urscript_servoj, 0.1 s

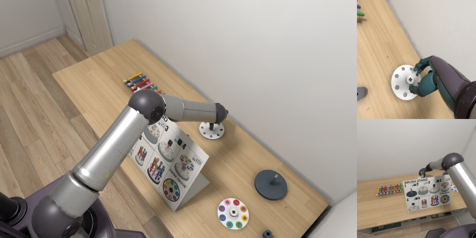R joints -11 69 -14 60 -116 -30 105, 747 113 896, 0 0 -100, 84 54 0, 42, tips 15 18 124, 24 75 125, 7 75 125, -10 41 66, -21 39 60. Torso joints 780. Base. Camera 169 -339 1836, 39 48 -79, 78 -63 0
servoj([-0.1891, 1.2101, -0.2496, 1.0503, -2.0236, -0.5261, 1.8352])
rq_move(144)
set_thumb([0.015, 0.018, 0.124])
set_index([0.024, 0.075, 0.125])
set_middle([0.007, 0.075, 0.125])
set_ring([-0.010, 0.041, 0.066])
set_little([-0.021, 0.039, 0.060])
set_torso([0.780])
set_base([0.000, 0.000, 0.0000])

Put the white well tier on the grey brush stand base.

servoj([-0.1724, 1.2501, -0.2230, 1.0348, -1.9978, -0.5054, 1.7941])
rq_move(143)
set_index([0.024, 0.076, 0.125])
set_little([-0.020, 0.039, 0.060])
